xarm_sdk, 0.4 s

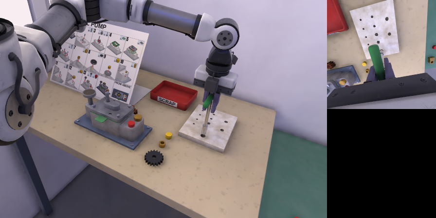R 697 -225 137, 2 -1 -100, 0 -100 1, 16. Base. Camera 124 -335 517, 74 34 -58, 46 -88 7
arm.set_servo_cartesian([697.0, -225.4, 137.2, 179.2, -1.2, 0.1])
arm.set_gripper_position(123)
base.move(0.0, 0.0, 0.0)

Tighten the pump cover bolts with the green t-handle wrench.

arm.set_servo_cartesian([696.7, -224.8, 132.1, 179.2, -1.1, 0.0])
arm.set_gripper_position(0)
